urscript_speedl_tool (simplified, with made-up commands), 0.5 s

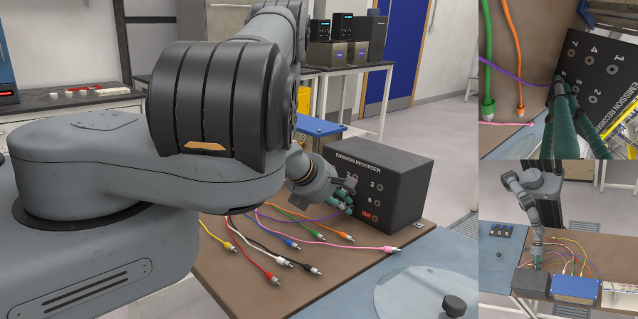R 264 431 764, 63 65 43, -21 -39 90, 16. Base. Camera 473, 0 37 93, 100 0 0

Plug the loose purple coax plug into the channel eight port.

speedl(in_tool([0.000, 0.000, 0.000, 0.00, 0.00, 0.00]), a=5)
rq_move(254)
set_base([0.000, 0.000, 0.000])
